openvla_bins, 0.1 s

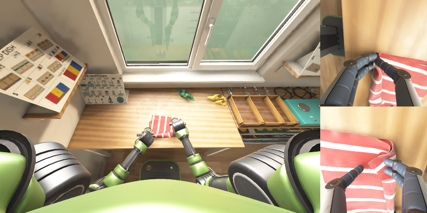R 120 203 940, 1 57 82, 8 82 -57, 46, tips 0 -32 145, 12 31 146, -12 31 146. L -89 265 898, 0 53 85, -7 -85 53, 0, tips 0 11 145, 12 -1 145, -12 0 146. Base. Head 0 58. Camera 1708, 0 -53 -85

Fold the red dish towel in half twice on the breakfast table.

128 128 128 127 128 128 93 128 128 128 128 128 128 128 128 128 128 128 128 128 128 128 0 128 128 128 128 128 128 128 128 128 128 128 128 128 128
